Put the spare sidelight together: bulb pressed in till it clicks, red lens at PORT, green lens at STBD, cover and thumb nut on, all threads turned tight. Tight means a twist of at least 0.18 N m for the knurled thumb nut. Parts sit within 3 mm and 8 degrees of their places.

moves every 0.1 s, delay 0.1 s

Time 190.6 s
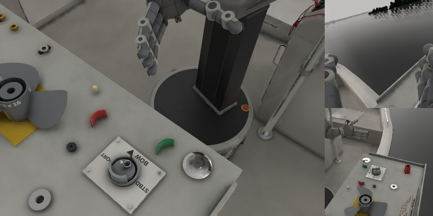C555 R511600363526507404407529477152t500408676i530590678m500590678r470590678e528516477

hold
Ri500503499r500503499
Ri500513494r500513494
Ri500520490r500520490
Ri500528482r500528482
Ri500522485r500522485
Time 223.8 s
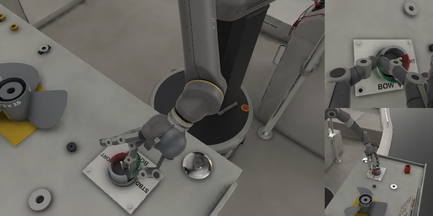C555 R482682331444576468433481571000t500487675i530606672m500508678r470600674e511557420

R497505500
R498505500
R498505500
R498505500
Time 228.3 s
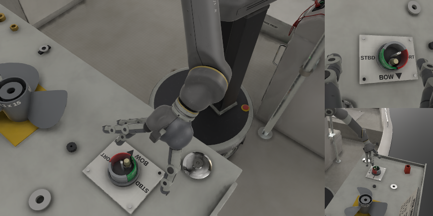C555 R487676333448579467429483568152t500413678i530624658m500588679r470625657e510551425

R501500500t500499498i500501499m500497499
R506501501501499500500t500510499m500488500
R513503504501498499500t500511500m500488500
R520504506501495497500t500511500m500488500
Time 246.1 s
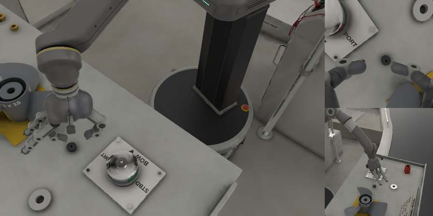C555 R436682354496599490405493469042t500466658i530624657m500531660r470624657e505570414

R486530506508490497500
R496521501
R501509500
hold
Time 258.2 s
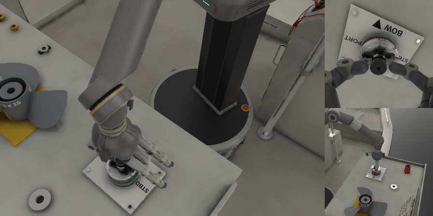C555 R472683337500600500597500478035t500470658i530623659m500528660r470624657e507565416

R500500500500448500500e490501504
R500500500500457500500m500495500
R500500500500477500500t500499500m500494500
Rm500494500
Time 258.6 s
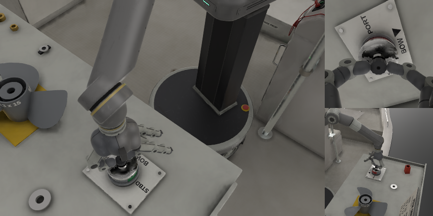C555 R472682337500600500589500546027t500473658i530622659m500523661r470624657e502565418

Rt500500499m500498498
Rt500505498i500500499m500493496r500496504
R499500500500509500500t500509496i500496503m500488493r500493506
R500500500500529500500t500510495i500493506m500485492r500493506
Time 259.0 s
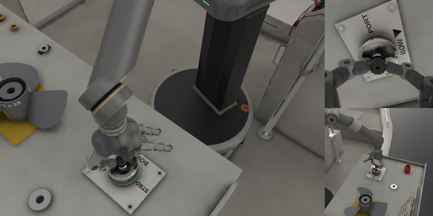C555 R472683337500600500589500546025t500473657i530620661m500521660r470623658e501565419

R500500500500546500500t500510496i500493505m500484492r500492506
R500499500500553500500i500495504r500492506
R500499500500555500500i500496503r500492506
R500499500500555500500i500494504m500484493r500492505
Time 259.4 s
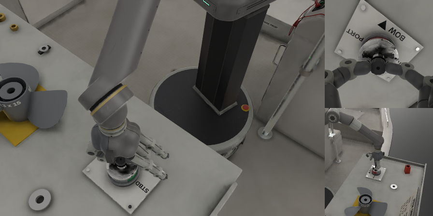C555 R472683337500600500597500478023t500474657i530611668m500521659r470614666e505565417

R499499500500554500500i500496502r500492505
R499500500500554500500i500498501r500492505e517503492
R499500500500555500500i500498501r500492505
R499500500500555500500i500495503r500493504
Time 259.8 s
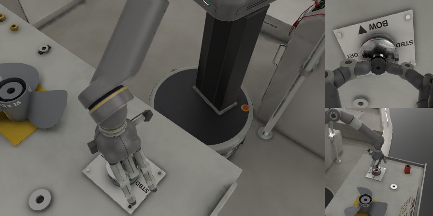C555 R472683337500600500548500412023t500475657i530607671m500521660r470605672e512565414

R499500501500554500500
R499500501500554500500
R499500501500555500500
R499500501500555500500e517507492
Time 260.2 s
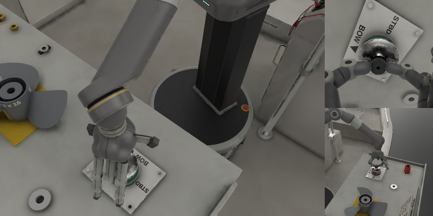C555 R472683337500600500466500406023t500475657i530602673m500521660r470599675e518567411

R499500502500554500500
R499500502500554500500
R499500502500555500500
R500500502500555500500
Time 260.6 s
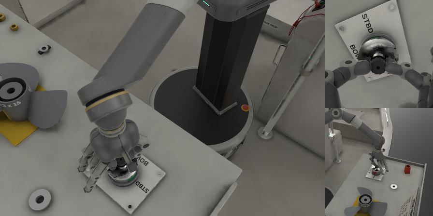C555 R471683337500600500407500464023t500475657i530602674m500521660r470599675e525570408

R500500502500554500500e517510493
R500500502500554500500
R500501502500555500500
R500501502500555500500
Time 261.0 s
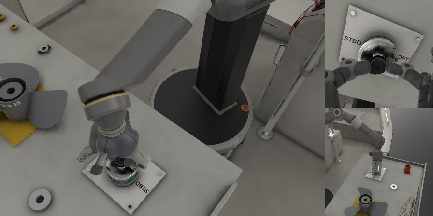C555 R471683337500600500411500546023t500475657i530602674m500521660r470599675e532575405

R501500502500554500500
R501501502500554500500e516515494
R501501502500555500500
R501501501500554500500t500507497i500499500m500488494r500499500
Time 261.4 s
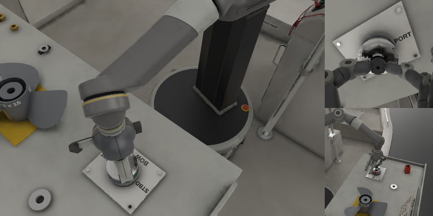C555 R471683337500600500475500597023t500474657i530602674m500520660r470599675e538581402

R501501501500553500500t500502499m500496498
R501501501500551500500t500499500i500501500m500501500r500501500
R501501500500534500500t500498500i500501500m500502500r500501500
Rt500497500m500503500
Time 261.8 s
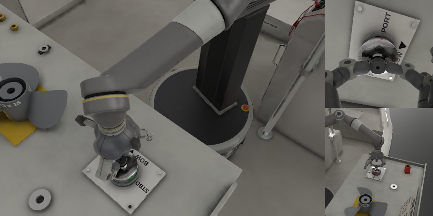C555 R472683337500600500550500586025t500473657i530602673m500522660r470599675e543587400

R500500501500483500500t500496500m500504500
R499500501500458500500t500495501i500510493m500506500r500512493e494490503
R499499500500447500500i500512492r500519488
R500500500500445500500t500499501i500513491m500503500r500518487
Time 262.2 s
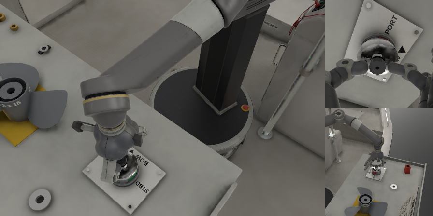C555 R472683338500600500516500599034t500469658i530606671m500527660r470604672e542586401

R499499500500446500500t500501500i500514490r500514489
R499499500500446500500i500512491r500508493
R499499500500446500500r500508493
R500500500500446500500i500504496r500507494
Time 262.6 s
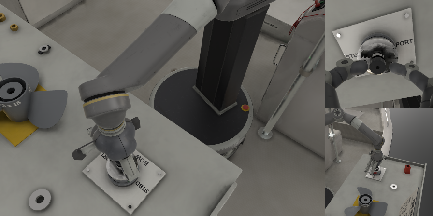C555 R471683337500600500437500578036t500469658i530622659m500528660r470618662e537579403

R500500500500446500500i500502498e488490505
R500499500500446500500i500503497r500505496
R500500500500446500500i500505496
R499499500500446500500
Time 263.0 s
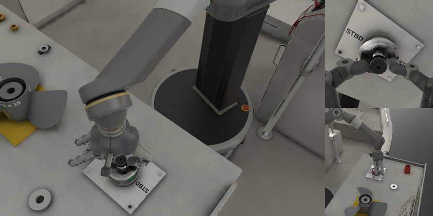C555 R472683337500600500400500505036t500469658i530622660m500528660r470624658e531574405

R500500500500446499500i500503497
R501499499500446499500
R500500500500446500500e487494506
R500500500500446500500
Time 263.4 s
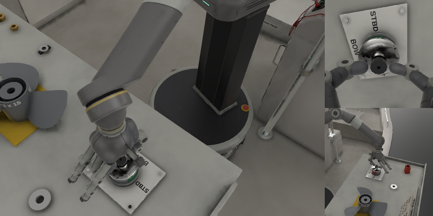C555 R472683337500600500430500428036t500469658i530625657m500528660r470625657e523569409

R501500500500446500500
R500499500500446500500
R500499501500446500500
R500500500500446500500
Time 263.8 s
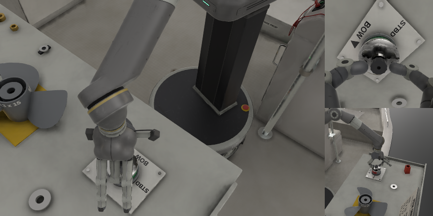C555 R472683337500600500507500400036t500469658i530625656m500528660r470625657e517567411

R500500500500446500500e488498505
R500500501500447500500
R501500501500447500500
R500500501500446500500
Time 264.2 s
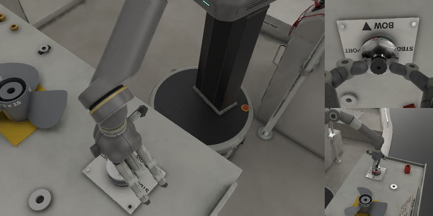C555 R472683337500600500579500439036t500469658i530625656m500528660r470625657e511565414

R500500500500446500500t500501500m500499500
R500500500500446500500t500505500m500495500
R500500501500446500500
R500500501500459500500m500495500
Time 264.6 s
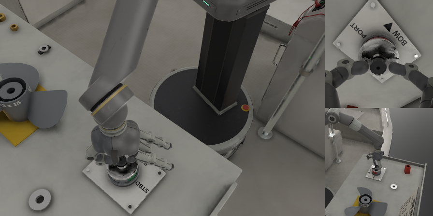C555 R472683337500600500596500529030t500472658i530625656m500525660r470625657e502565418

R500500500500481500500t500498500m500495500
Rm500495500
Rt500500499i500499501m500497498r500499501
Rt500505498i500494505m500492496r500496504
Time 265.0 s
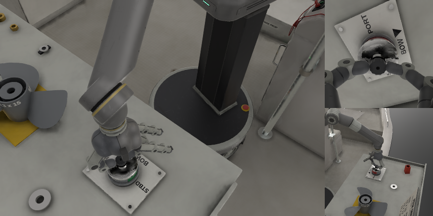C555 R472683337500600500589500545027t500471658i530625656m500522661r470625657e500565419

R499499500500512500500t500510496i500493506m500487493r500493506
R500499500500534500500t500510496i500493506m500485492r500492507e511499494
R500499499500549500500t500510496i500492506m500484492r500490508
R500499499500553500500t500510496i500492506r500492506
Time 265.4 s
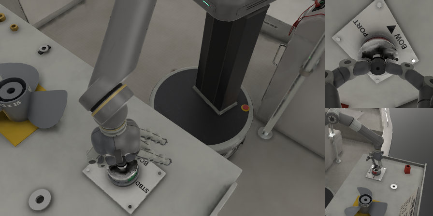C555 R472683337500600500599500512023t500474657i530618662m500520659r470617664e503565418

R499499500500554500500i500492506r500493505
R499499500500555500500i500492505
R499499500500555500500i500492505m500484492r500497502e517502492
R499499500500555500500i500492505r500498501
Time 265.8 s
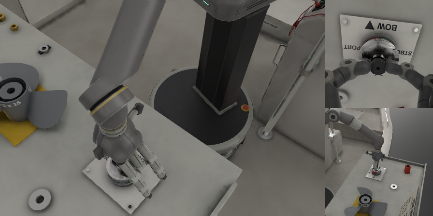C555 R472683337500600500575500434023t500474657i530609669m500521660r470609669e509565415

R499499500500554500500i500492505r500497501
R499500501500554500500i500492504r500497501
R499500501500555500500i500495502r500495503
R499499501500555500500i500497501r500493504
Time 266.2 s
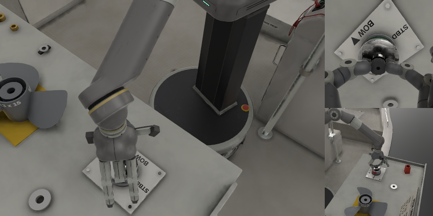C555 R472683337500600500500500400023t500474657i530599675m500521660r470605671e516567412

R499499502500554500500i500496501r500493504e516506491
R499500502500554499500r500496502
R499500502500555500500
R499500502500555500500r500498501
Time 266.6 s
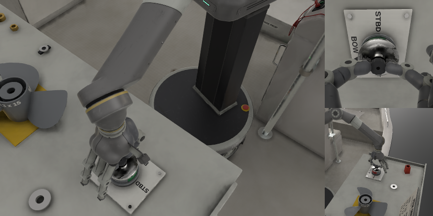C555 R472683337500600500425500434023t500474657i530594676m500521660r470599675e523569409

R499500502500554500500
R500500502500554500500
R500500502500555500500e518511493
R500500503500555500500
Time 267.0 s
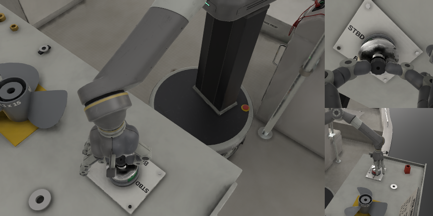C555 R471683337500600500401500512023t500474657i530594676m500521660r470598675e529573406

R501500502500554500500
R501500502500554500500
R501500502500555500500
R501500502500555500500
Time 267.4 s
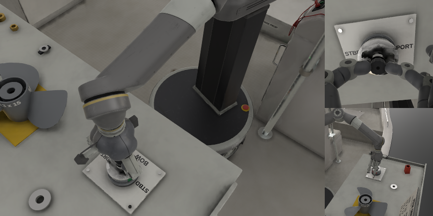C555 R471683337500600500443500582023t500474657i530594676m500521660r470598676e536578403

R501500502500555500500e515517494
R501500501500554500500t500506497m500489495
R501500501500553500500t500502499m500497499
R501500501500549500500t500499500m500501500
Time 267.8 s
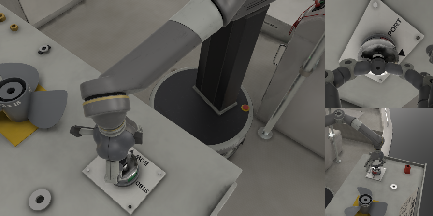C555 R472683337500600500524500597023t500474657i530594676m500521660r470598676e542585401

R501500500500530500500t500498500m500502500
R501501500500506500500t500497500m500503500
R500501501500477500500t500495500i500504498m500506499r500503498
R499500501500455500500i500515493m500506500r500515491
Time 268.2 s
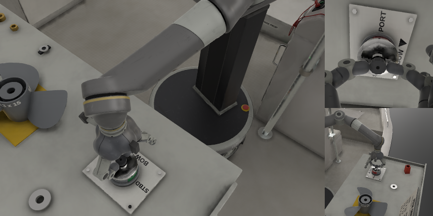C555 R472683337500600500552500586029t500471658i530594676m500523660r470598676e544589400

R499499501500446500500i500522488m500504500r500520487e490485504
R500499500500445500500t500500501i500520488r500519487
R499500500500446500500t500501500i500516489r500514490
R499499500500446500500i500510492r500509493
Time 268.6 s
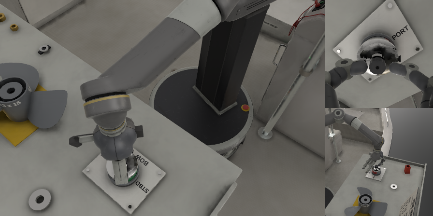C555 R472683337500600500473500596036t500468658i530615665m500528660r470617663e540582402

R499499500500446500500i500507494
R500500500500446500500r500502498e488488505
R500500500500446500500
R500500500500446500500r500501499
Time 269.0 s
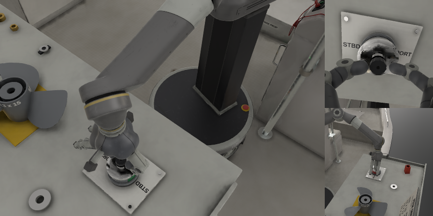C555 R472683337500600500410500544035t500469658i530624658m500528660r470624658e534576404

R500499500500446499500
R500499500500446499500
R499499500500446500500e487493506
R500499500500446500500
